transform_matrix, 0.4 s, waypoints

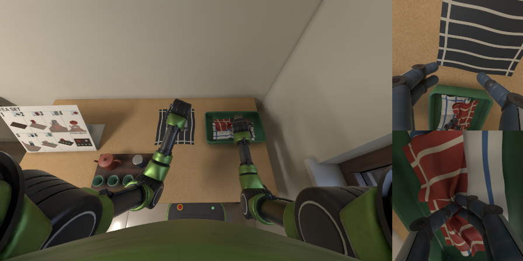R 605 -234 798, 26 -5 -97, -95 19 -26, 0, tips 0 -6 146, 12 4 147, -12 4 147. L 556 80 912, 0 -1 -100, 99 10 0, 61, tips 0 40 146, 12 -38 146, -12 -38 146. Base. Camera 99 1 1655, 48 1 -88, 2 -100 0
right matrix: -0.194 -0.947 0.257 0.605 -0.981 0.188 -0.050 -0.234 0.000 -0.262 -0.965 0.798; gripper: 0.000; thumb: 0.000 -0.006 0.146; index: 0.012 0.004 0.147; middle: -0.012 0.004 0.147
left matrix: -0.101 0.995 -0.003 0.556 0.995 0.101 -0.007 0.080 -0.007 -0.003 -1.000 0.912; gripper: 0.061; thumb: 0.000 0.040 0.146; index: 0.012 -0.038 0.146; middle: -0.012 -0.038 0.146
base: 0.000 0.000 0.000

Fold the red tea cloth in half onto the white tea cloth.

right matrix: -0.193 -0.951 0.241 0.604 -0.981 0.187 -0.050 -0.235 0.003 -0.246 -0.969 0.823; thumb: 0.000 0.026 0.124; index: 0.012 -0.020 0.132; middle: -0.012 -0.020 0.133
left matrix: -0.101 0.995 -0.003 0.555 0.995 0.101 -0.007 0.080 -0.007 -0.003 -1.000 0.912; index: 0.012 -0.039 0.146; middle: -0.012 -0.038 0.147
